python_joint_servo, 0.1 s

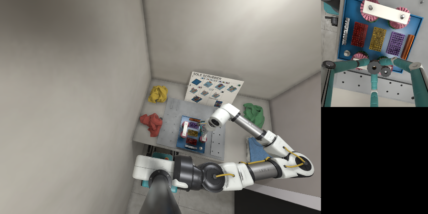R joints 86 78 -93 132 -96 85 -106, 318 -274 959, 0 0 -100, 94 -35 0, 24, tips 0 -18 198, 15 9 199, -17 9 199. Torso joints 408. Base. Camera 45 0 1909, 40 7 -92, 16 -99 -1
arm.servo_j([1.499, 1.370, -1.617, 2.297, -1.675, 1.488, -1.853])
arm.gripper.move(0.024)
arm.move_thumb(0.000, -0.018, 0.198)
arm.move_index(0.015, 0.009, 0.199)
arm.move_middle(-0.017, 0.009, 0.199)
torso.move(0.408)
base.move(0.000, 0.000, 0.000)

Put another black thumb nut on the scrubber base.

arm.servo_j([1.470, 1.466, -1.631, 2.352, -1.706, 1.459, -2.109])
arm.gripper.move(0.009)
arm.move_thumb(0.000, -0.001, 0.192)
arm.move_index(-0.012, -0.003, 0.188)
arm.move_middle(0.010, -0.006, 0.187)
